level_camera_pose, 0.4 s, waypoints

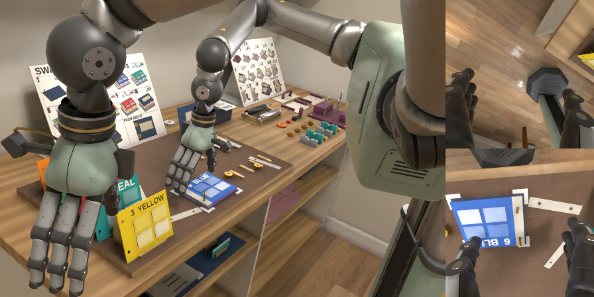R 4 517 913, 0 100 0, -59 0 -81, 123, tips 0 -69 147, 23 77 146, 0 72 147, -23 77 145. L -122 341 408, 0 100 0, 16 0 99, 126, tips 0 76 145, 23 -74 147, 0 -74 147, -23 -74 147. Base. Camera 610, 6 43 90, 99 -14 0
R501629478500600500441500419123t500500500i500500500m500500500r500500500 L469585352500600500516500599126t500500500i500500500m500500500r500500500 B500500500

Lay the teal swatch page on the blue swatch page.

R500629478499600497444497417126t500499498i500494501m500498500r500494501
